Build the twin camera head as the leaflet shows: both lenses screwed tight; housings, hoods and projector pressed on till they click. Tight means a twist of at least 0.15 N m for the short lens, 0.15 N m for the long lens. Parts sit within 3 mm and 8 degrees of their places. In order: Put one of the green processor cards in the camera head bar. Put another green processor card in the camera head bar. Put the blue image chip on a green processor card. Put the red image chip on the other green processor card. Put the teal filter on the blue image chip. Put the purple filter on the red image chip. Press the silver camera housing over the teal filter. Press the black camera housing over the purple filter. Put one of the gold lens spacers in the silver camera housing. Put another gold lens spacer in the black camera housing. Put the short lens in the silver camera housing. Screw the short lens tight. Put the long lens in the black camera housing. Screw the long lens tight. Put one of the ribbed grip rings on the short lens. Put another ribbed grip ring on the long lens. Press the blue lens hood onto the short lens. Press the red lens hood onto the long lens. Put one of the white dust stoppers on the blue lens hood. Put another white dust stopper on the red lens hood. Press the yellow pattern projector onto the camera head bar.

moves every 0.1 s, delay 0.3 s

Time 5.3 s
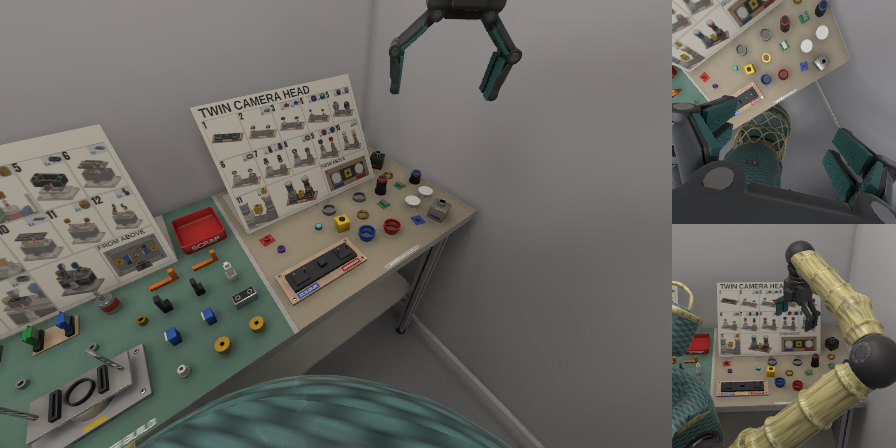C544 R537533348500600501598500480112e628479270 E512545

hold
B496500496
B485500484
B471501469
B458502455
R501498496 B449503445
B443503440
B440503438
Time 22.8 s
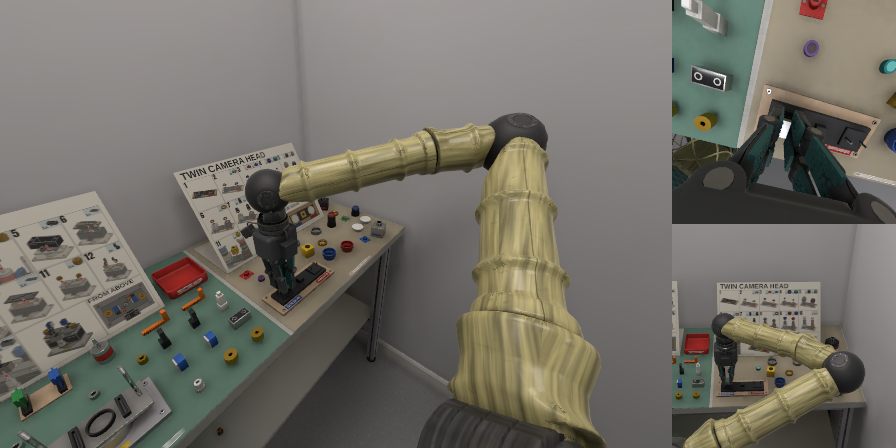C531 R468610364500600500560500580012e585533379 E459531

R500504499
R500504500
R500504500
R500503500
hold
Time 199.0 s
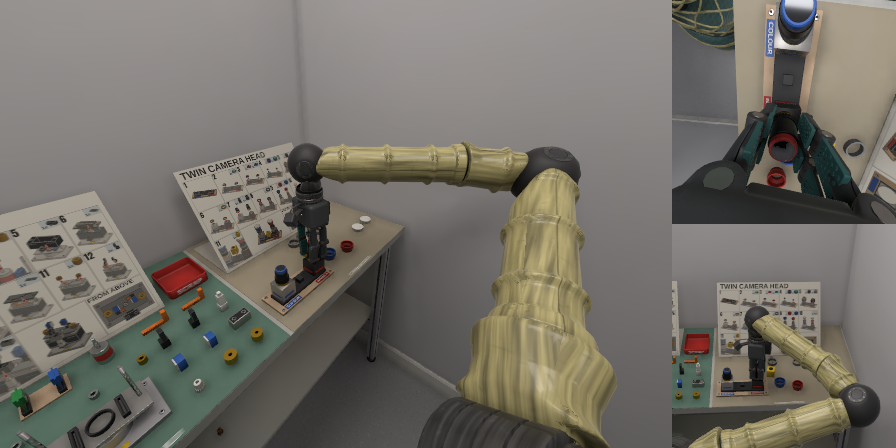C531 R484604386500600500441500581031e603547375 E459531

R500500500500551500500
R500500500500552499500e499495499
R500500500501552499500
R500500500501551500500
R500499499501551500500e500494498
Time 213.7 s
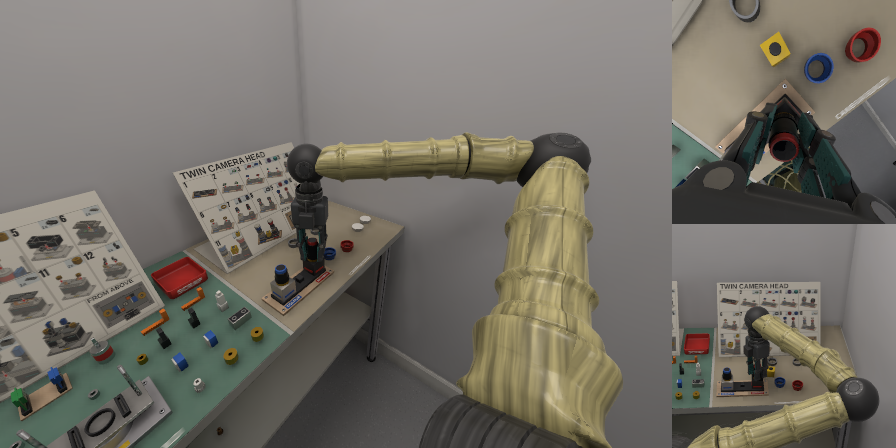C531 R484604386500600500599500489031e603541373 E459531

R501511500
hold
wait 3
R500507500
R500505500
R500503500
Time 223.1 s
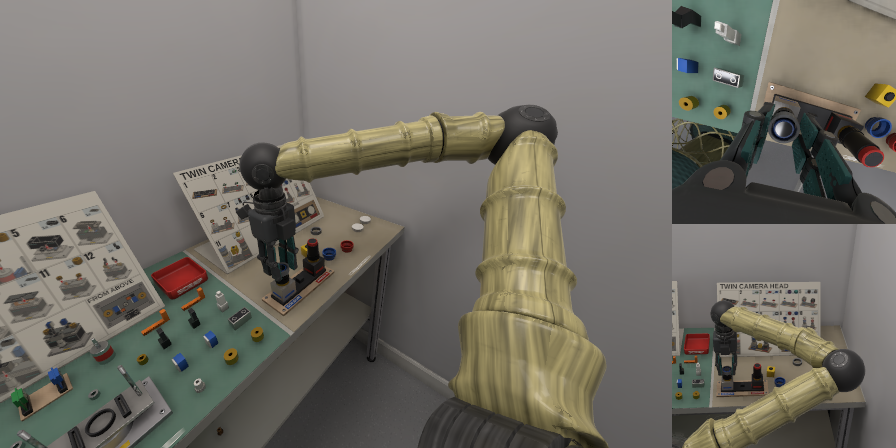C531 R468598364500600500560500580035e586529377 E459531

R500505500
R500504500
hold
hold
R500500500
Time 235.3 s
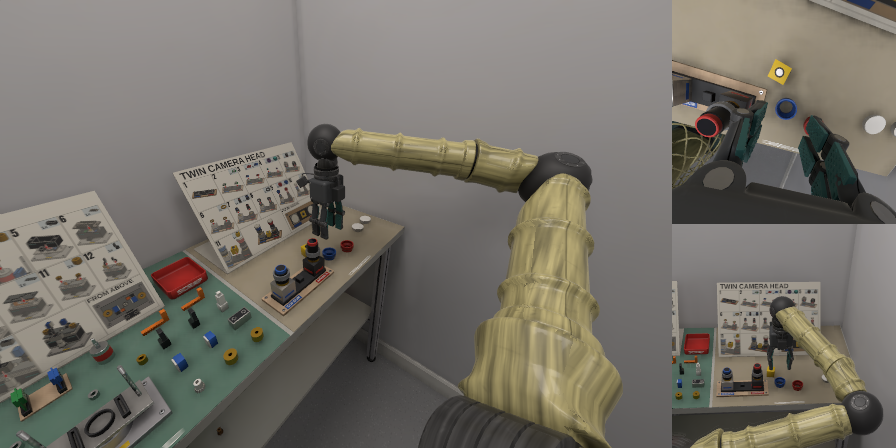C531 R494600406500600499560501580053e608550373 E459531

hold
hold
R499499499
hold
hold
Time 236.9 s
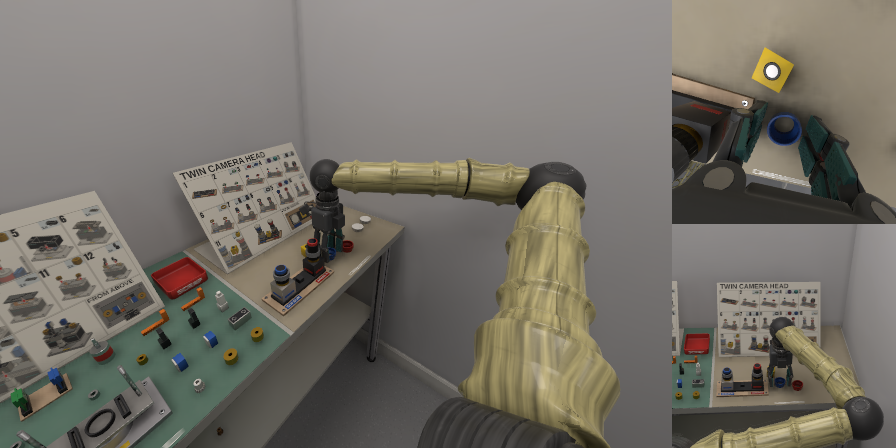C531 R494618406500600500560500580054e609555374 E459531

hold
R499498500
R499492500
R500482499e501498499
R500470498e500496499
R499460498
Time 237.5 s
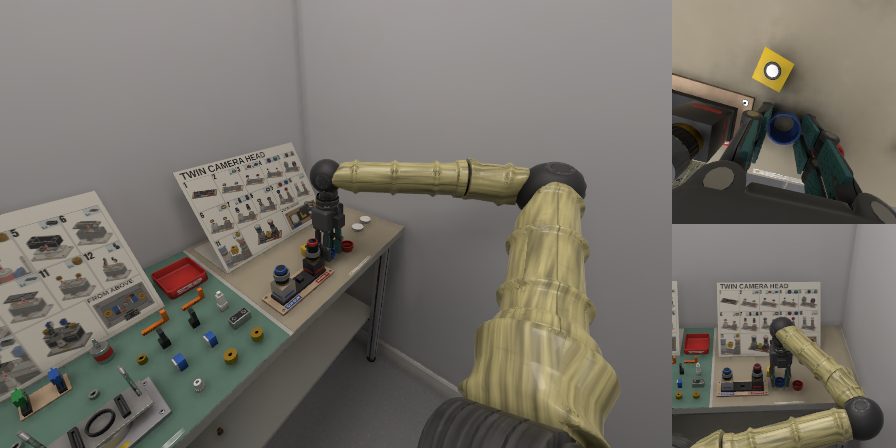C531 R494618406500600500560500580038e609555374 E459531

R496453496
R494450490
R488455481
R482462472e487477500
R476473464e483478502
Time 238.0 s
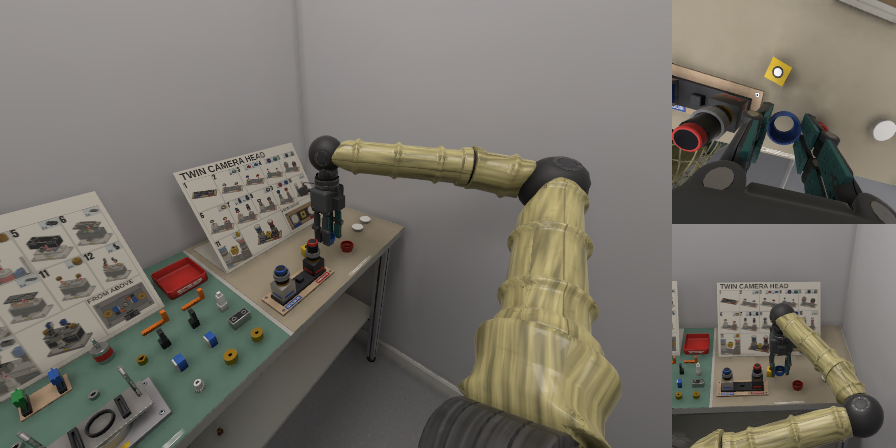C531 R493601405500600500560500580038e608551373 E459531

R473483460
R472494457500500500500
R471501456
R472507458e478482504
R475511461e478487505
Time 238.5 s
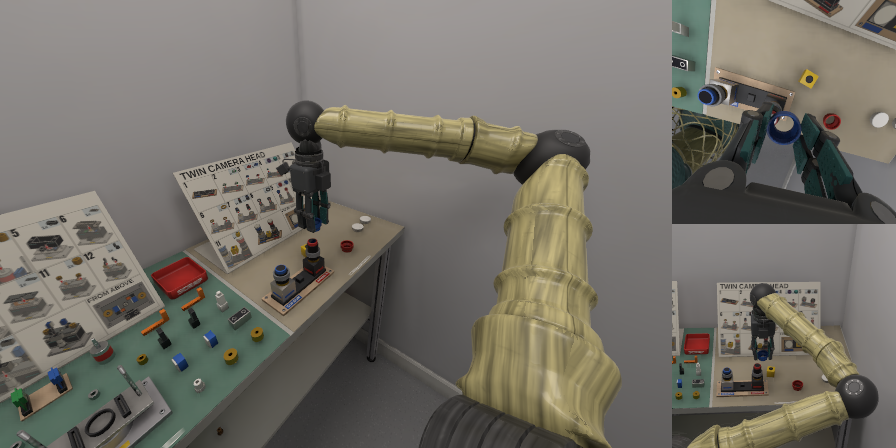C531 R483583390501600500560499580038e601538373 E459531

R479514468
R484515475
R490514485
R495512492
R498507498
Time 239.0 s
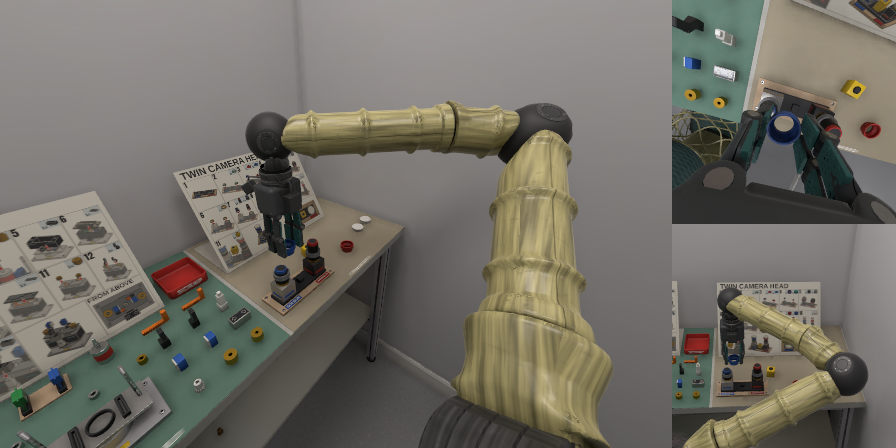C531 R470587369501600501560499580038e589528375 E459531

hold
R500500499500501500500
R500500499
hold
hold
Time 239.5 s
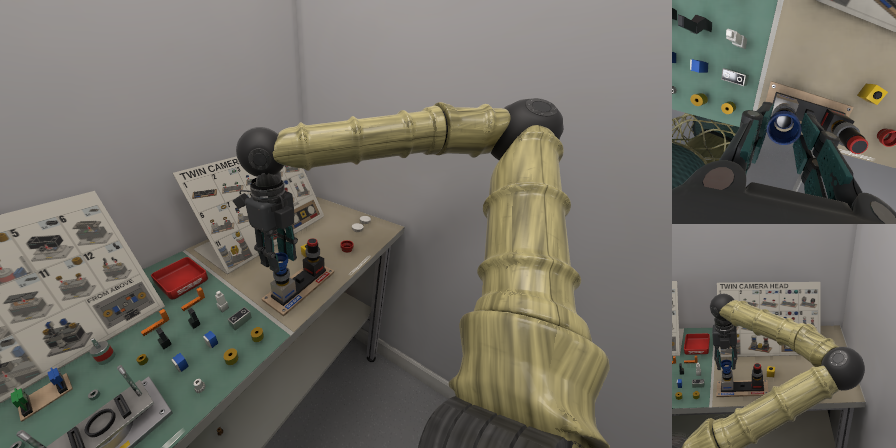C531 R467592364500600500560500580038e586527375 E459531

hold
R500501500
R500503500
R500504500
R500504499
R500505499
R500505500
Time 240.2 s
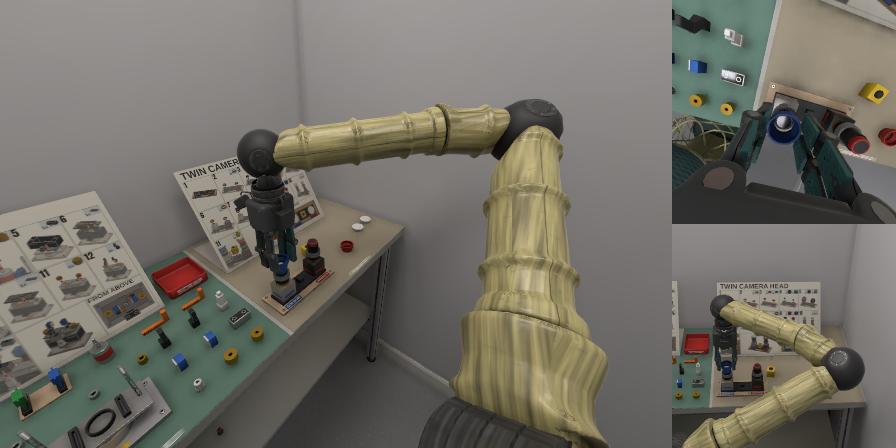C531 R468593364500600500560500580038e586527376 E459531

R500505500
R500504500
R500504499
R500506500
R500509500
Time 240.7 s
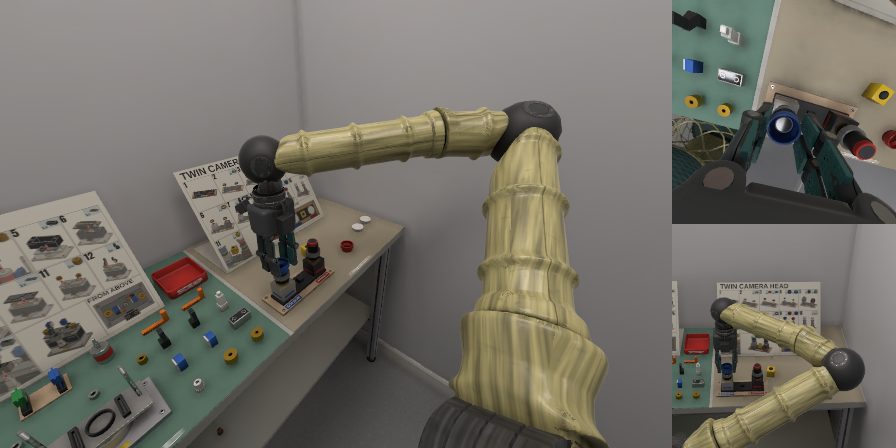C531 R468595364500600500560500580038e586527376 E459531

R500511500
R500511500
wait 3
R500510500
R500508500
R500506500e500505503
R500504500
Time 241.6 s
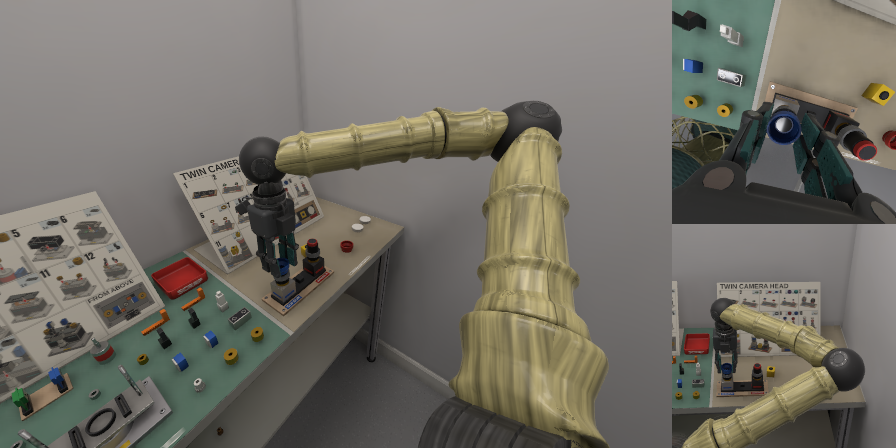C531 R468596365500600500560500580038e586528376 E459531

hold
hold
R500500500500500500500
hold
hold
hold
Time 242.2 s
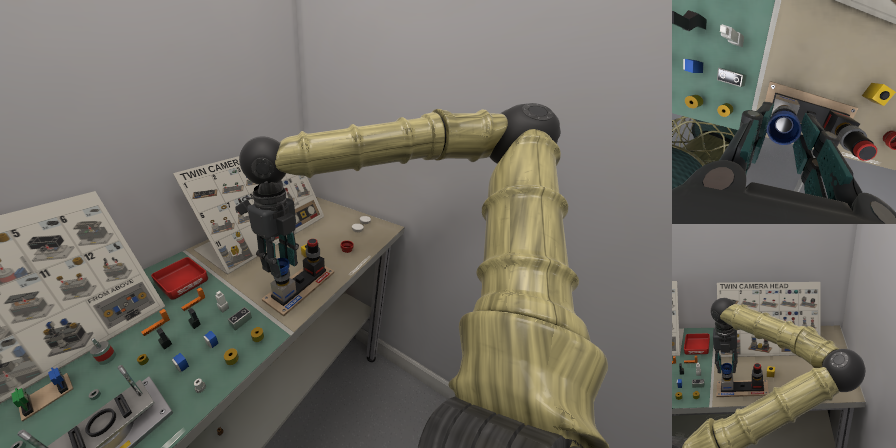C531 R468596365500600500560500580038e586529377 E459531

R499500500500500500511
hold
hold
R500500499
R500497499500500500504
R500491499
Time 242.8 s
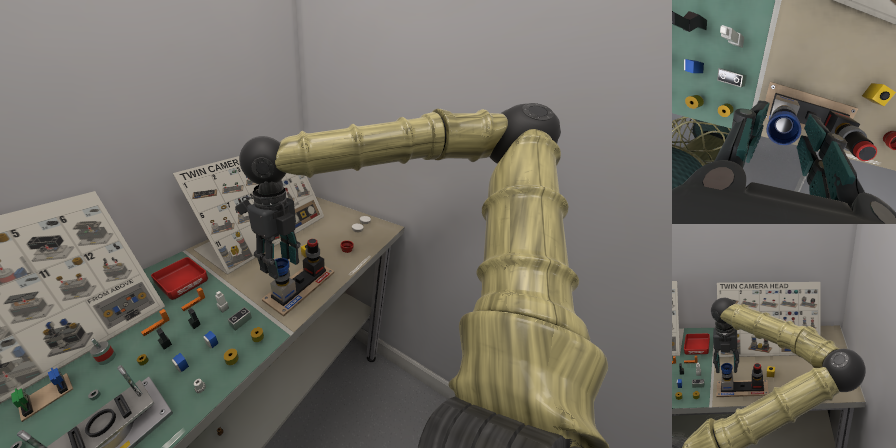C531 R468596364500600499560501580049e586528376 E459531

R502482502501500499500
R507472509
R515469518500500500500e517505494
R524478530e525517496
R531491539e528524497
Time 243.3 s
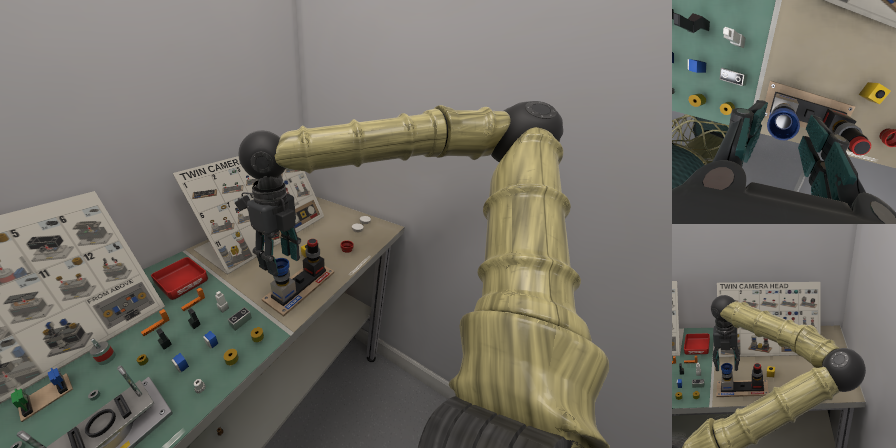C531 R468592365500600500560500580053e587527375 E459531

R533501542e528527497
R533507542e526529497
R532513541
R532517540
R531521539
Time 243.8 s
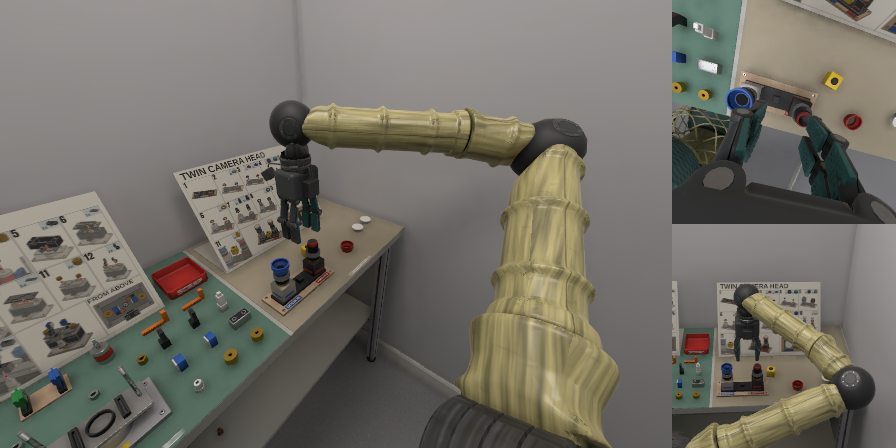C531 R481583381500600500560501580053e600536373 E459531

R530525538
R529528536
R526532533
R522535527
R516533520
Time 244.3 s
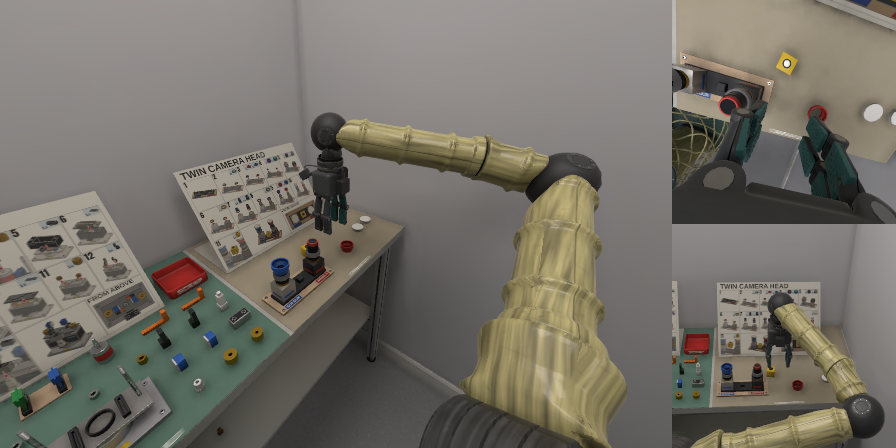C531 R497592403500600500560501580053e611551371 E459531

R509526511
R503518504
R500508500
hold
hold
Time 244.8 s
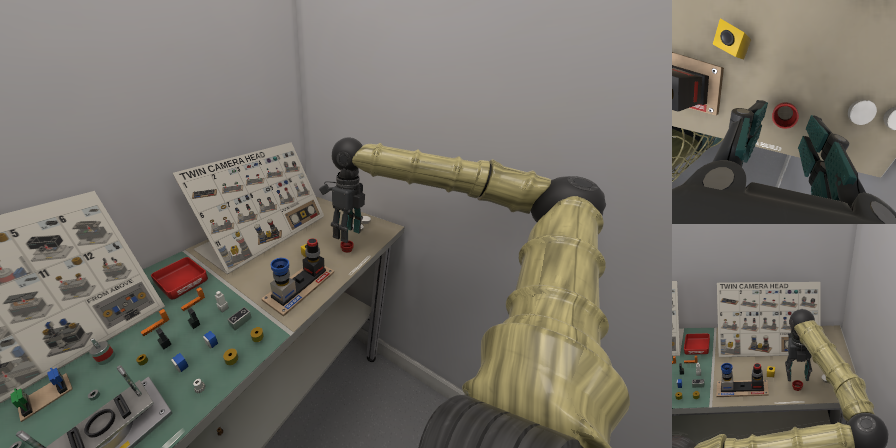C531 R507607416500600500560500580053e617561370 E459531

hold
hold
R499507500e501507501
R499513500e499507502
R500517500
R500514499
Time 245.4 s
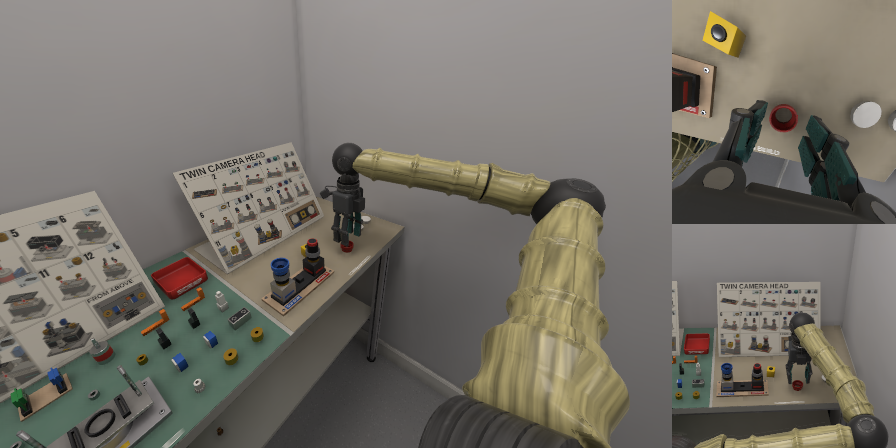C531 R508611416500600500560500580053e617562370 E459531

R500509499
R499504499
hold
R500500500
R500500500500500500473
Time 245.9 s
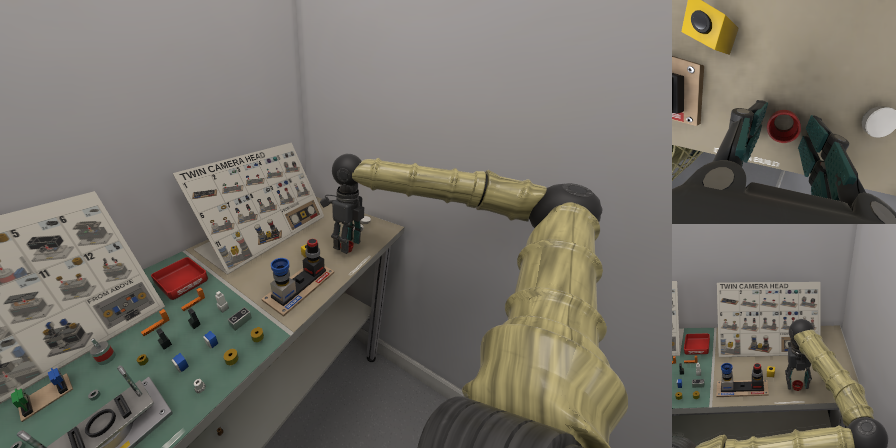C531 R508618416500600500560500580053e618565370 E459531

hold
hold
hold
R500497499
R499490499
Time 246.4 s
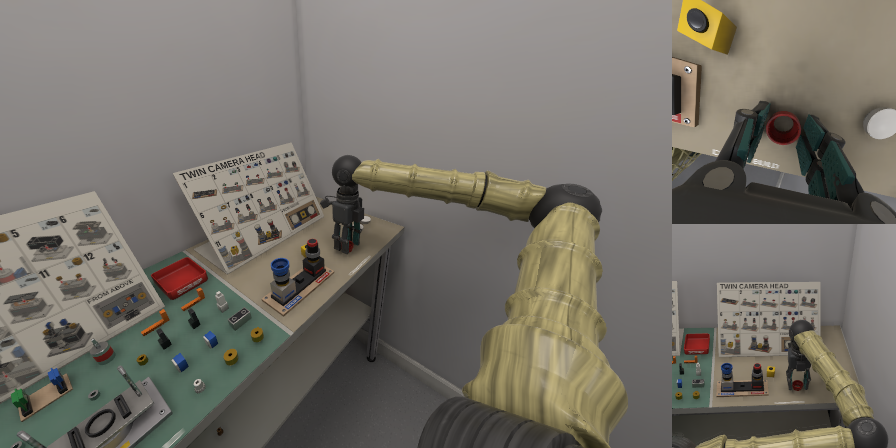C531 R508619416500600500560500580038e618565370 E459531

R498481498
R496469495
R493460491
R487456483
R480458476
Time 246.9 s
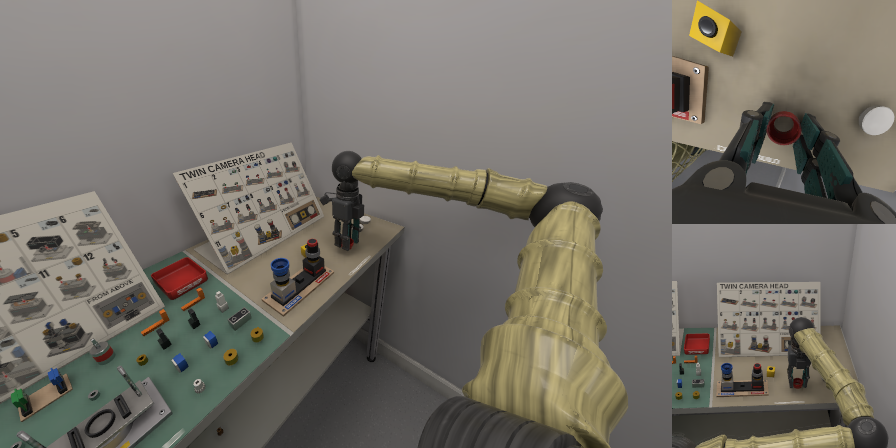C531 R507614416500600500560500580038e617564370 E459531

R475463470
R472469466
R471476463e483476504
R470483463e482478505
R473492468
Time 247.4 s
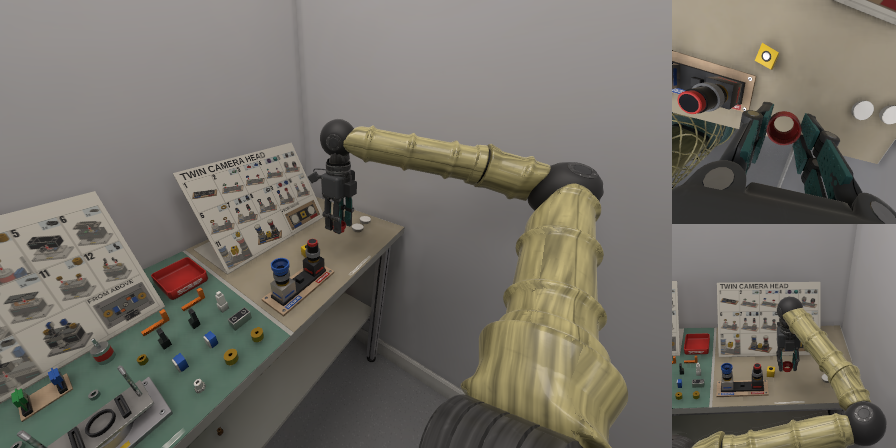C531 R500593406500600501561499580038e612552371 E459531

R478498474
R486504483
R493508491
R498507497
hold
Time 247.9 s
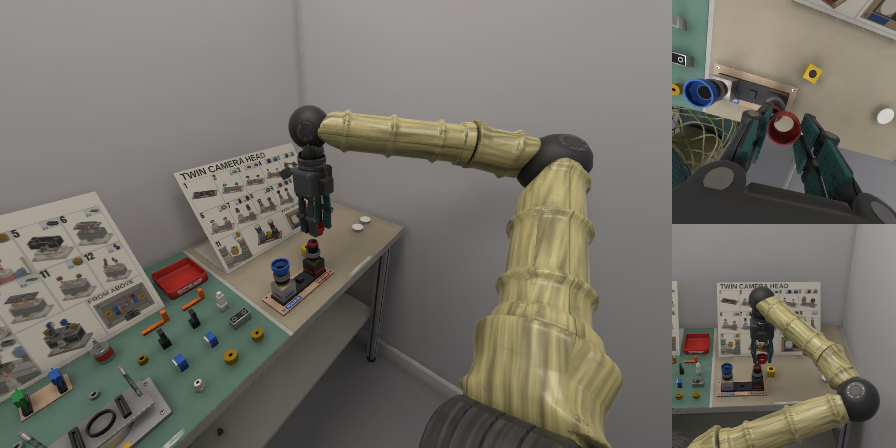C531 R486586389501600501560499580038e603540373 E459531

hold
hold
hold
hold
hold
R500501499
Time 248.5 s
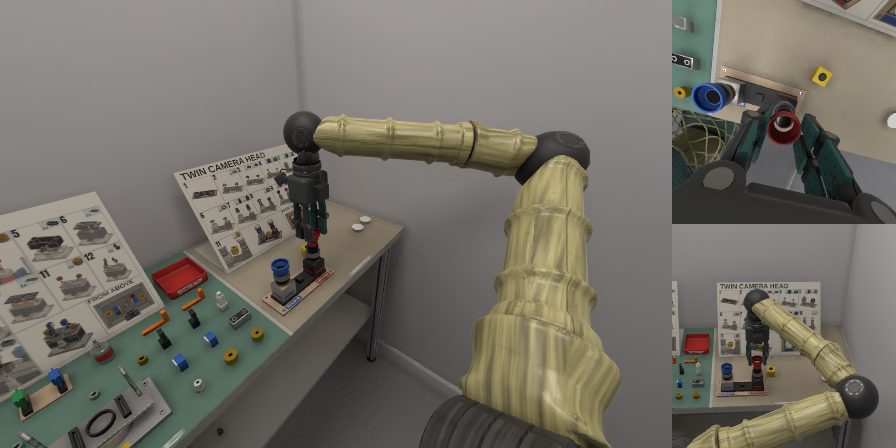C531 R484588386500600500560500580038e602540373 E459531

R500503499
R500504499
R499504500
R499504500
R500505499
R500505499
R500506499
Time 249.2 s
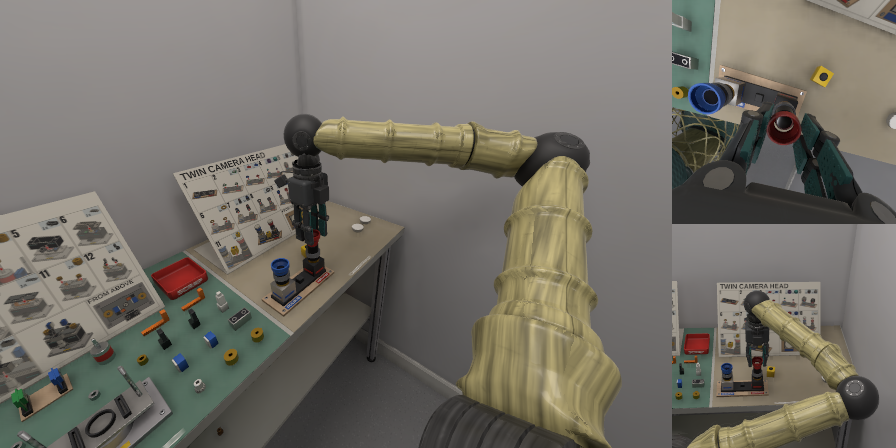C531 R484590386500600500560500580038e602540373 E459531

R500508500
R500510500
R500510500
R500509499
hold
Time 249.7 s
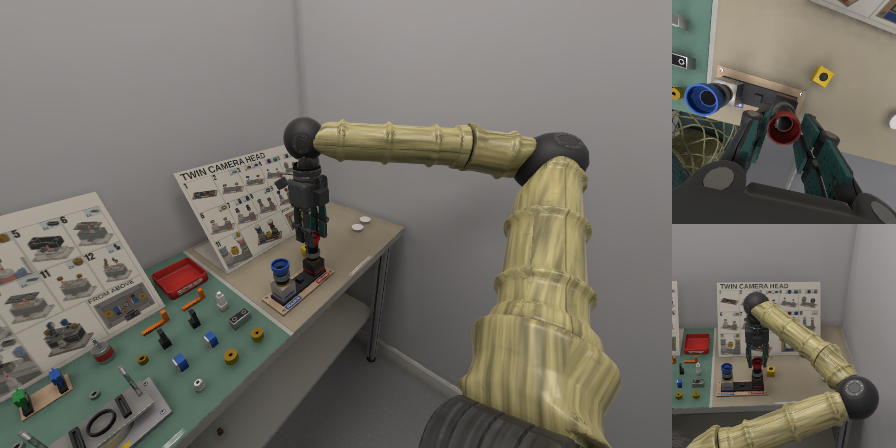C531 R484591386501600501560499580038e602541374 E459531

hold
R500510499
hold
R500509499
R500507499
R500505499
R500503499
R500502499
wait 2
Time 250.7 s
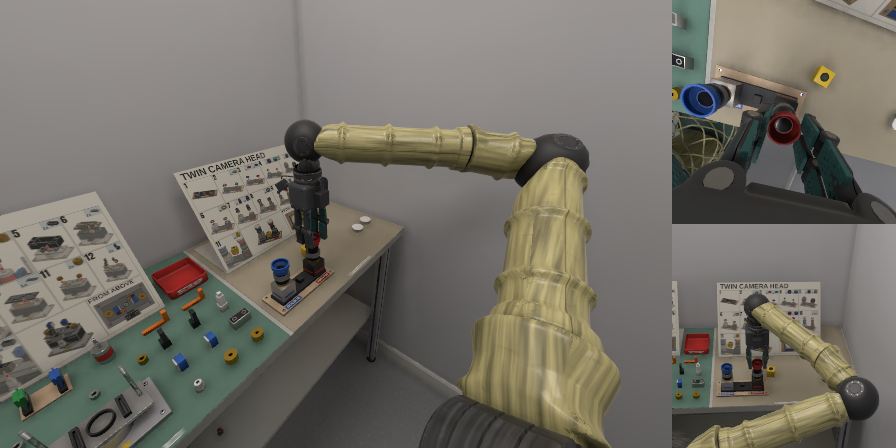C531 R484592386500600501560499580038e603541374 E459531

R500500500500500500500
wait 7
R500500500500500500511
hold
hold
hold
R499498499500500500505
R499491498
R500484499
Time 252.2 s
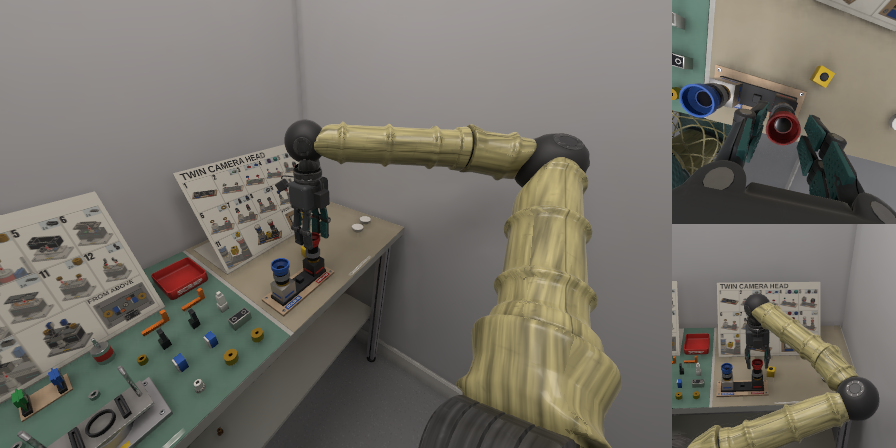C531 R484592386500600501560499580049e603541373 E459531

R501478501
R503478505
R509486516499499500500
R516497528
R522504538500500500500e512517499
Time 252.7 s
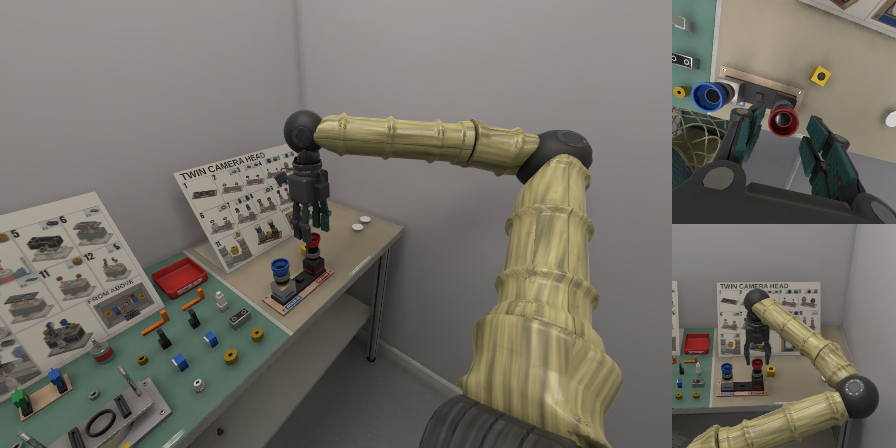C531 R484586387500600501561499580054e603539373 E459531

R524507542e512520500
R525510543e511520500
R525512543
R525514543
R524516543
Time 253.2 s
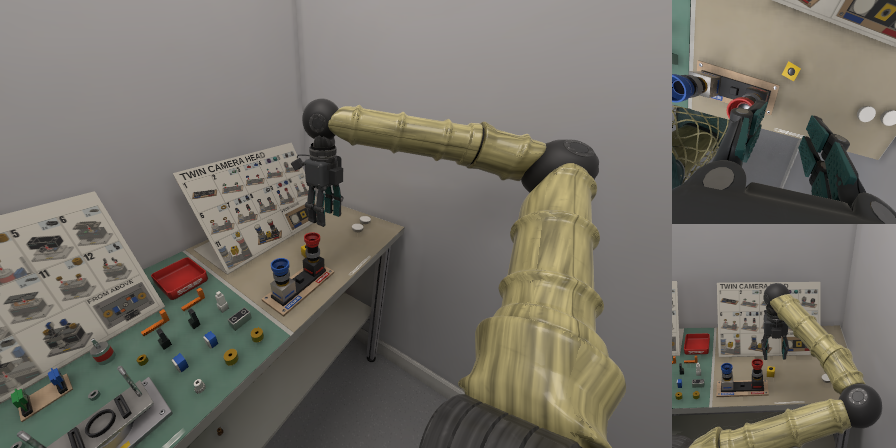C531 R493584402500600500560500580054e607544372 E459531

R524518542
R524520541
R523523540
R521526538501500500500e502513502
R518529531
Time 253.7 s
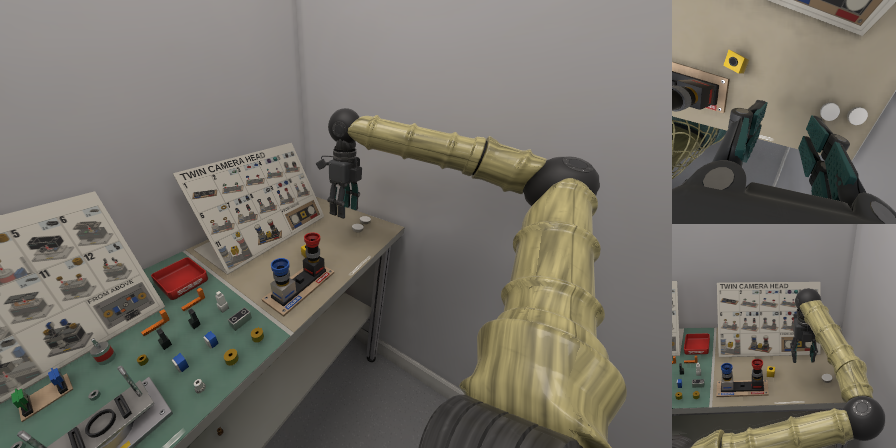C531 R505591424500600499560501580054e611552372 E459531

R514530524
R507524514
R502517505
R499507500
hold
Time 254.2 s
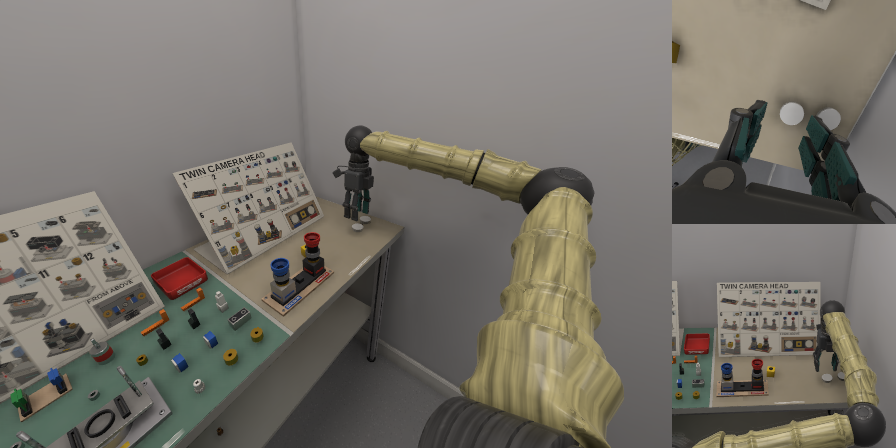C531 R517607444500600499560501580054e612557372 E459531

R498499498
hold
hold
hold
hold
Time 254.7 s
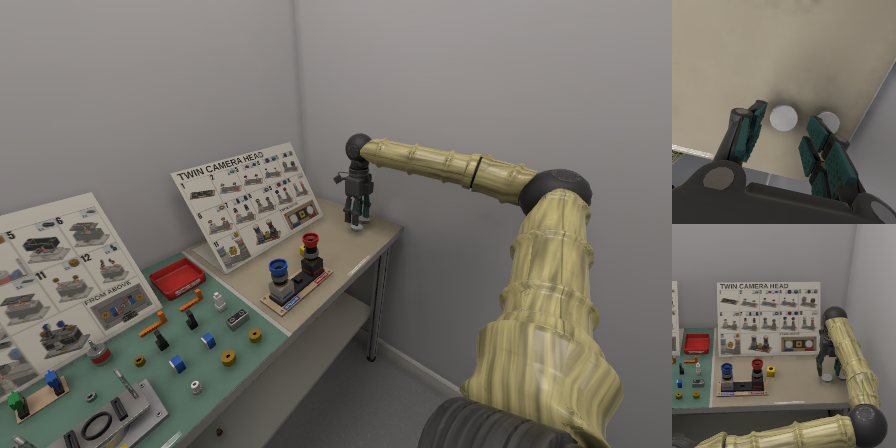C531 R517612445500600500560500580054e611558372 E459531

hold
hold
hold
R501501501
R501500500
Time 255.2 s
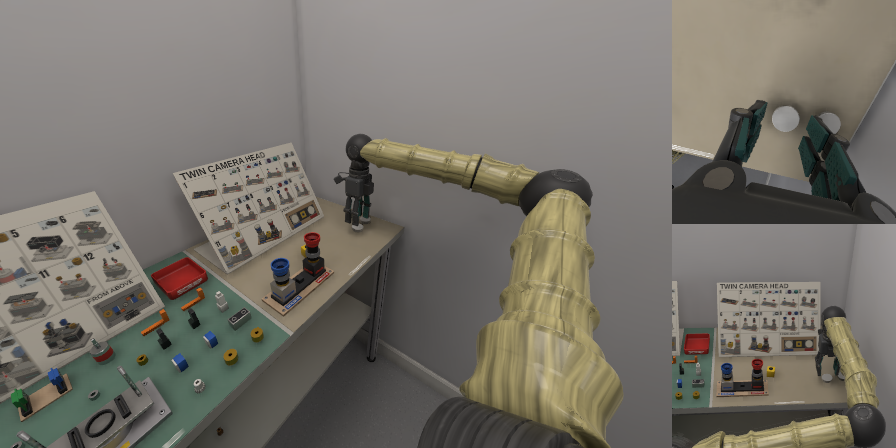C531 R517611446500600500560500580054e612558373 E459531

hold
R499499499
hold
hold
R499506499
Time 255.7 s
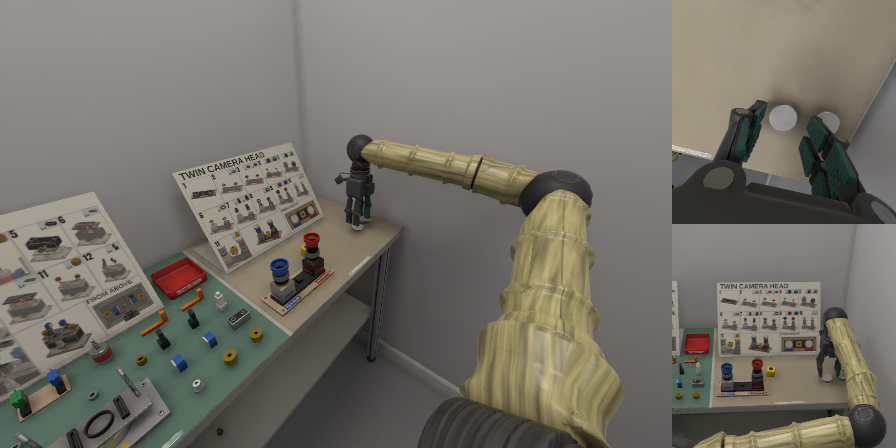C531 R518612446500600500560500580054e612559372 E459531

R499513499
R500516499
R501514499
R500508499
R499503500
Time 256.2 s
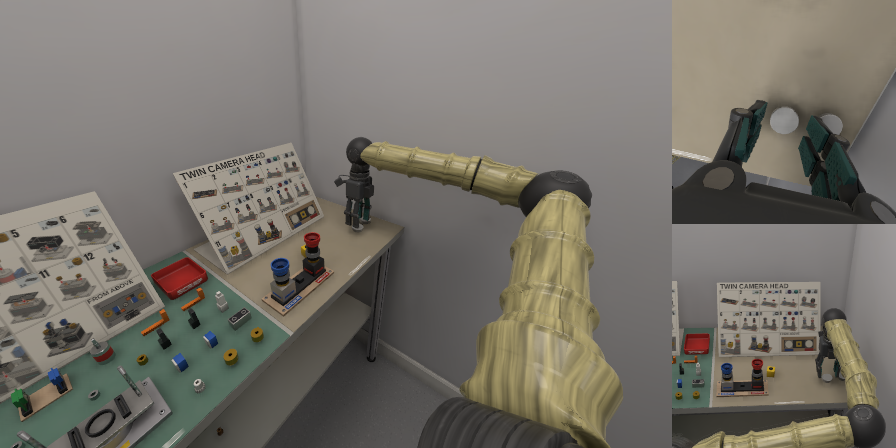C531 R518614446500600500560500580054e612559373 E459531

hold
hold
R499499498500500500479
hold
R499499499
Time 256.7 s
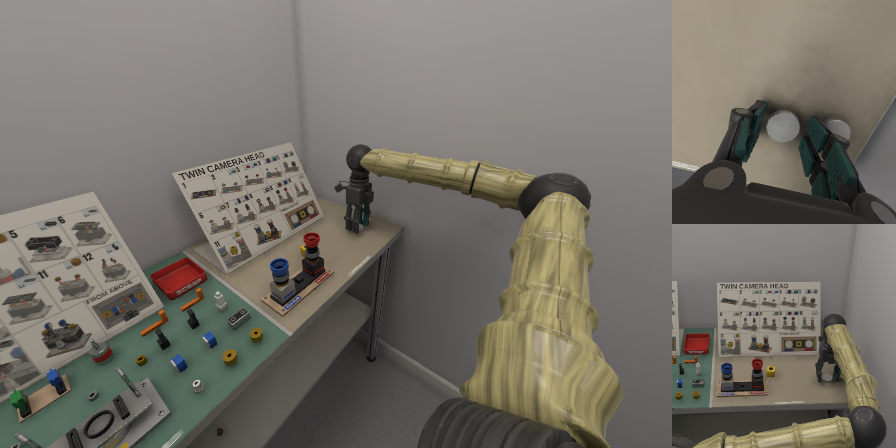C531 R518619446500600500560500580054e612560372 E459531

hold
R500498500
R501491500500500500493
R500482499500500500504
R497469496
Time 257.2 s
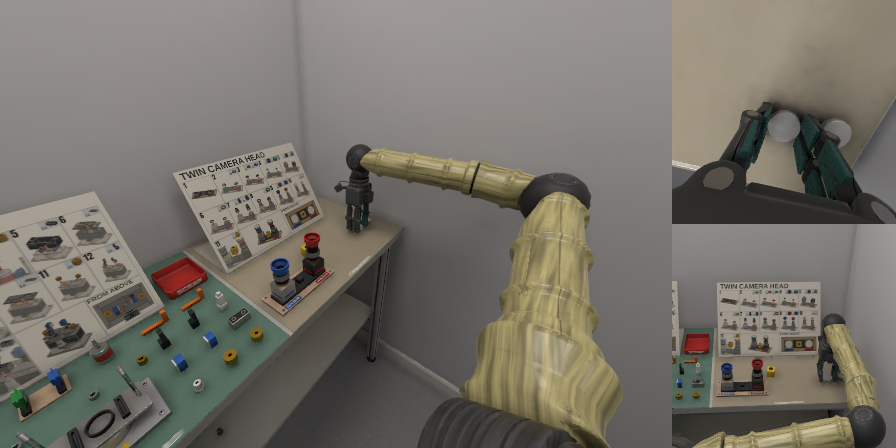C531 R518619446500600500560500580039e612560373 E459531

R494460490
R486458479e498490499
R479462468e497492500
R475469462
R473474458
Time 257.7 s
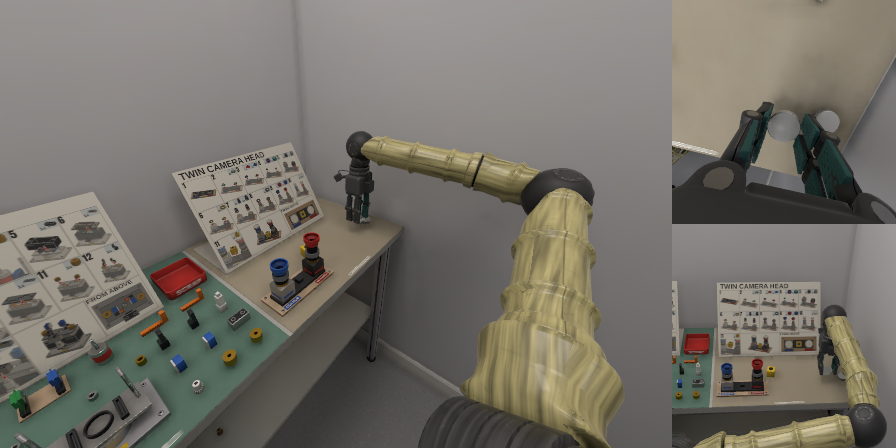C531 R517610444500600500560500580039e612557372 E459531

R471478456
R471481456
R472485456
R474487457e491488502
R474490457e489485502
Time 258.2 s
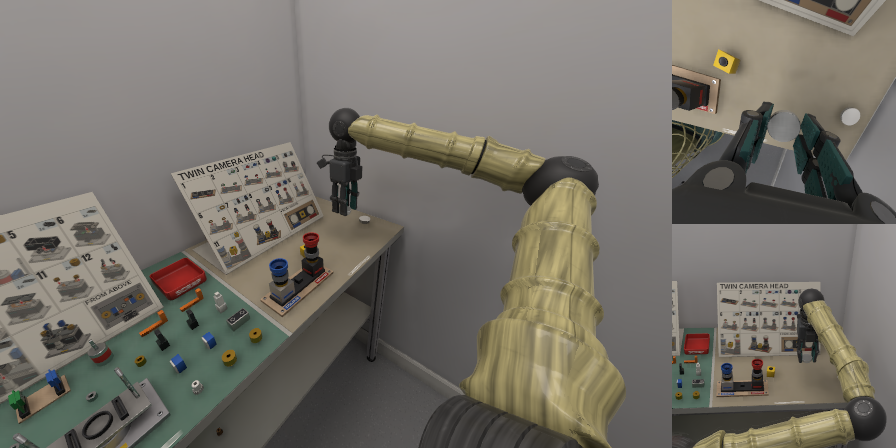C531 R504591424500600501560499580039e609550371 E459531

R471491455499500500500e487482502
R469490453e484479502
R469492453e482479502
R471495454e481479502
R471499455e479478502
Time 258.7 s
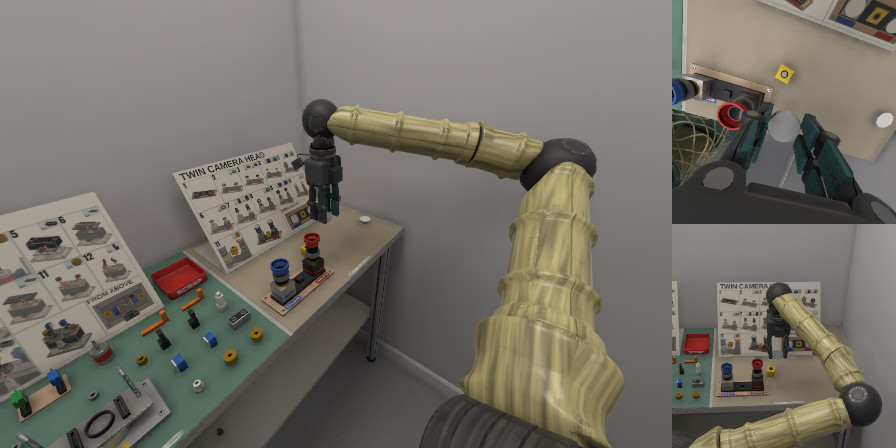C531 R492584403500600501560499580039e605542372 E459531

R471502455e477478502
R472505457e476480502
R477511465e479485503
R483515474e484491503
R490516484e490497503
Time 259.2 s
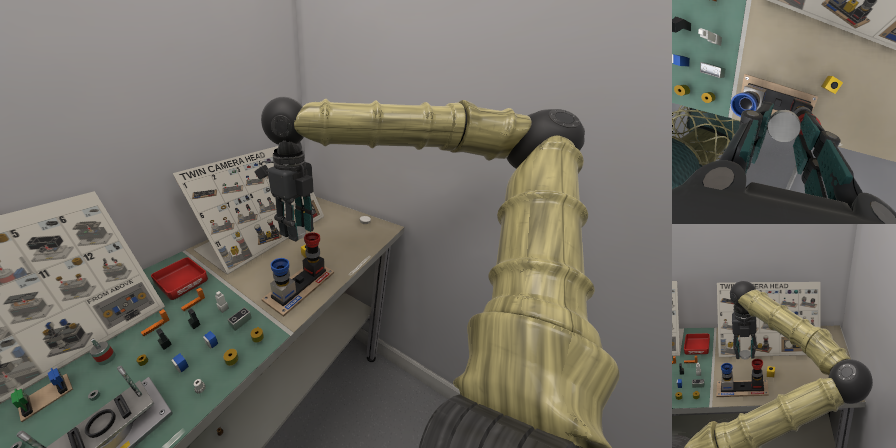C531 R476581379501600501560499580039e594529373 E459531

R495514493e496502503
R499508498e499503502
R500503500
hold
hold
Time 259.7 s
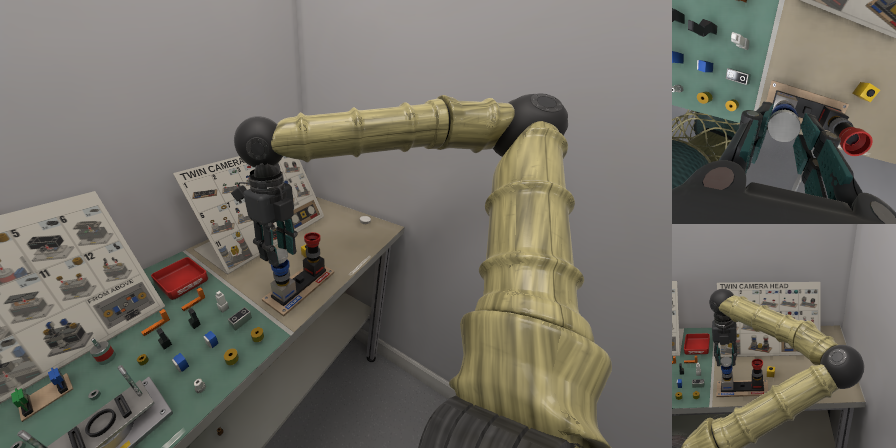C531 R468587364501600500560500580039e586525375 E459531

hold
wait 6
R498498499
hold
hold
R500500499
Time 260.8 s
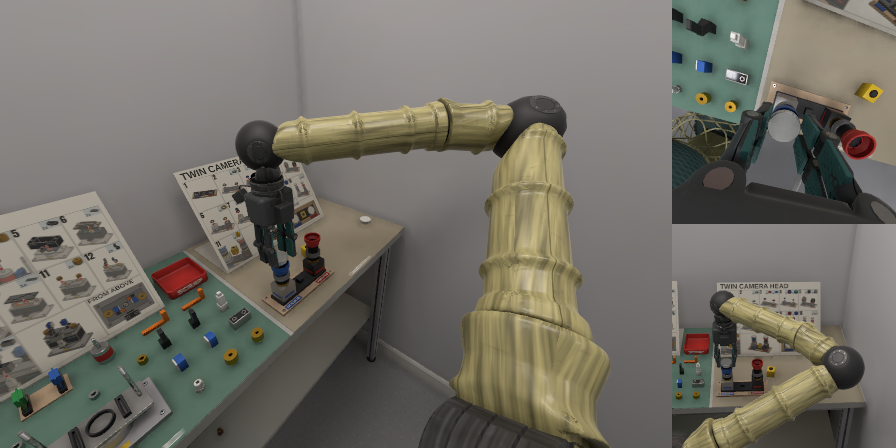C531 R467589364500600500560500580039e586525375 E459531

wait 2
R500501500
R501502500
R501503500
R501503500
R500503500
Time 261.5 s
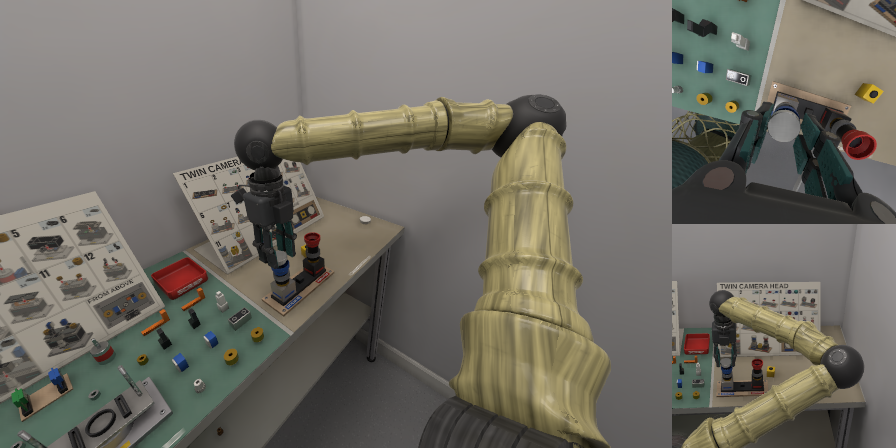C531 R467589364500600500560500580039e586525375 E459531

R500504500
R500504500
R500504499
R500504499
R499505500
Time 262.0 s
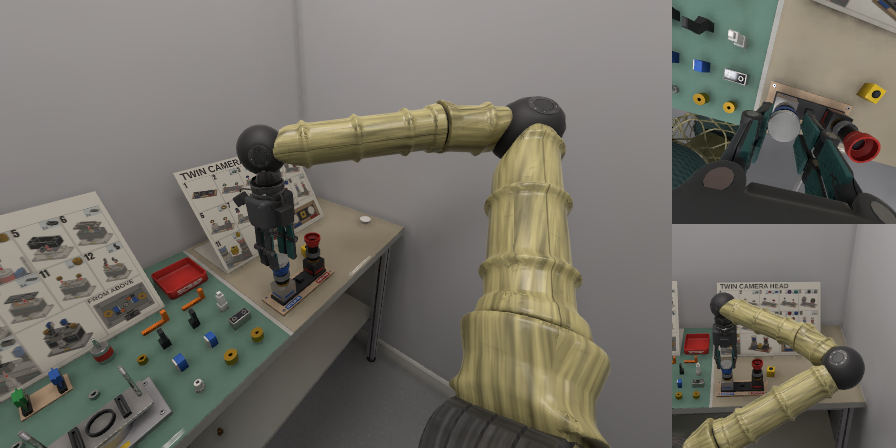C531 R468591364500600500560500580039e586526375 E459531

hold
R500501499
hold
hold
R500500500
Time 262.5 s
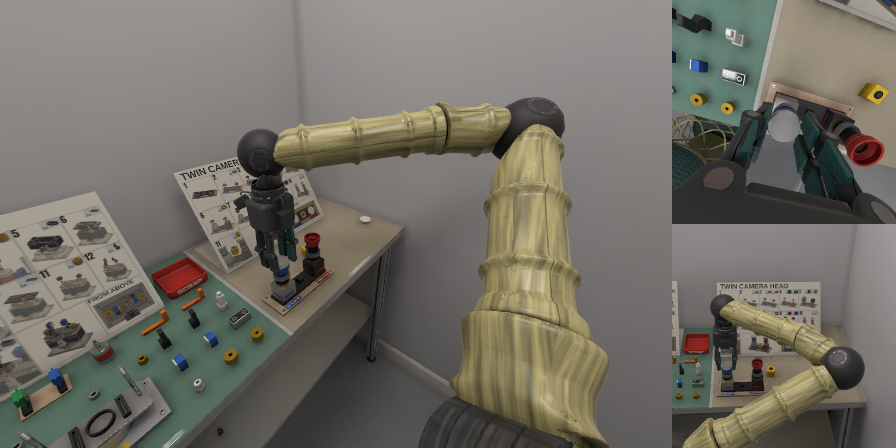C531 R468592364500600500560500580039e586526375 E459531

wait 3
R499500499500500500510
R499500499500500500509
hold
hold
R500497500500500500506
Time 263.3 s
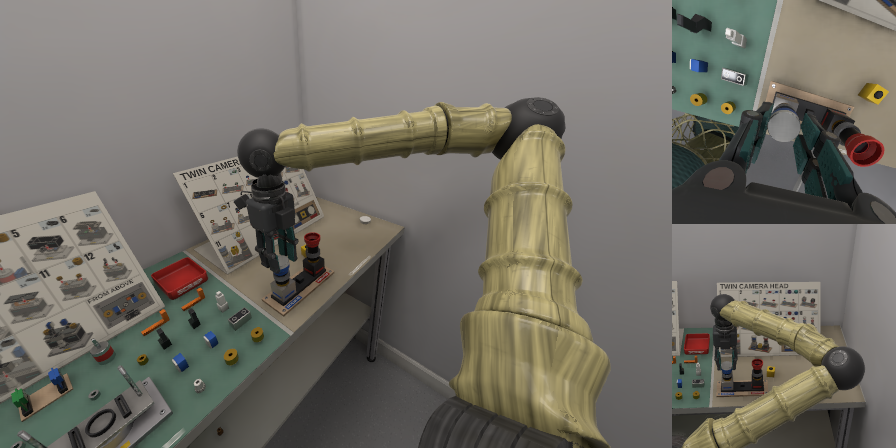C531 R468592364500600500560500580039e586526375 E459531

R501490500
R503483505
R511480518
R520482531e520513497
R526488541e524520498
